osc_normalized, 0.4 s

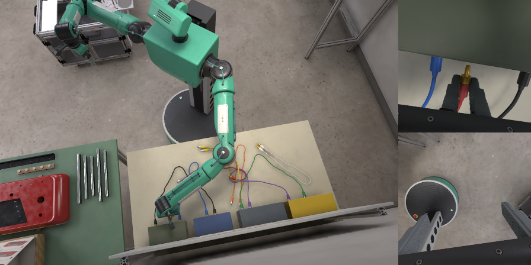R 347 -434 375, 0 0 -100, 0 -100 0, 110. L 770 365 69, 11 10 -99, 67 -74 0, 15. Base. Camera 729 568 1546, -28 -21 -94, -53 84 -3

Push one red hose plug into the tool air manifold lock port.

[0.000, 0.000, 0.000, 0.000, 0.000, 0.000, -1.00, 0.000, 0.008, 0.000, 0.000, 0.000, 0.000, 0.86, 0.000, 0.000, 0.000]
